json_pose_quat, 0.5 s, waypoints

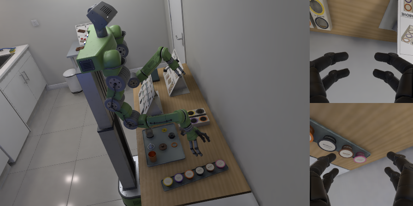R 485 -368 119, 41 -33 -85, 63 78 1, 103, tips 18 -59 147, 18 60 147, -18 59 147, -18 -59 147. L 498 246 292, 50 7 -86, -14 99 0, 46, tips 19 31 131, 18 -31 131, -18 -31 131, -18 31 131. Base. Camera 257 -1236 1203, -1 79 -61, 98 -11 -15
{"right": {"position": [0.485, -0.368, 0.119], "rotation": [0.259, 0.322, 0.906, -0.088], "gripper": 0.103, "thumb": [0.018, -0.059, 0.147], "index": [0.018, 0.060, 0.147], "middle": [-0.018, 0.059, 0.147], "ring": [-0.018, -0.059, 0.147]}, "left": {"position": [0.498, 0.246, 0.292], "rotation": [0.260, -0.070, 0.963, 0.018], "gripper": 0.046, "thumb": [0.019, 0.031, 0.131], "index": [0.018, -0.031, 0.131], "middle": [-0.018, -0.031, 0.131], "ring": [-0.018, 0.031, 0.131]}, "base": [0.000, 0.000, 0.000]}

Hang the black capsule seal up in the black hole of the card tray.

{"right": {"position": [0.451, -0.472, 0.079], "rotation": [0.259, 0.322, 0.906, -0.092], "gripper": 0.080, "thumb": [0.018, -0.047, 0.147], "index": [0.018, 0.048, 0.147], "middle": [-0.018, 0.046, 0.147], "ring": [-0.018, -0.046, 0.147]}, "left": {"position": [0.499, 0.247, 0.292], "rotation": [0.260, -0.071, 0.963, 0.018]}}
